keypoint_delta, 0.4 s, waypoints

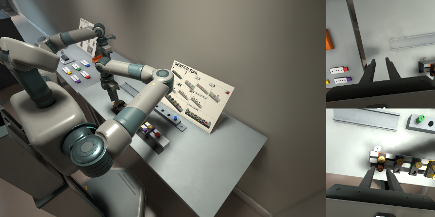R -316 716 771, 0 100 0, 70 0 -71, 43. L -411 656 1094, 0 100 0, 70 0 -71, 38. Base. Camera 814, -1 71 70, 100 1 0

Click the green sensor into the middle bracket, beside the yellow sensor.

R600482527504501496497501502 L501500500499500500499500500 B500500500
